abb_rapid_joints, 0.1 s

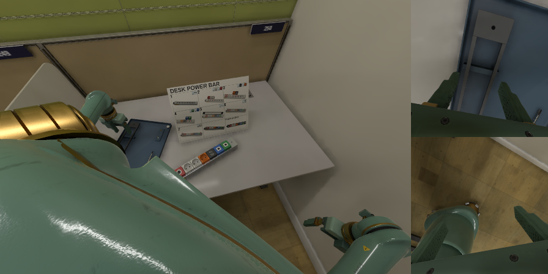R joints 5 -1 14 104 130 132 118, 358 -311 801, 0 0 -100, 0 -100 0, 110. L joints -16 43 41 72 79 -105 20, 191 675 821, -1 -1 -100, 49 -87 1, 65. Torso joints 398. Base. Head 37 56. Camera 104 44 1423, 45 34 -83, 61 -80 0
T_ROB_R: MoveAbsJ [5.1,-1.2,13.6,104.0,130.4,131.5,118.0], vmax, fine, tool0;
T_ROB_R: g_MoveTo 110.0;
T_ROB_L: MoveAbsJ [-16.2,43.2,41.0,71.5,78.9,-104.7,20.1], vmax, fine, tool0;
T_ROB_L: g_MoveTo 64.8;
Set_torso [397.9];
Set_base [0.0,0.0,0.0];
Set_head [37.2,55.6];

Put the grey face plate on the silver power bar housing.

T_ROB_L: MoveAbsJ [-24.9,38.1,46.0,80.7,80.1,-105.1,21.2], vmax, fine, tool0;
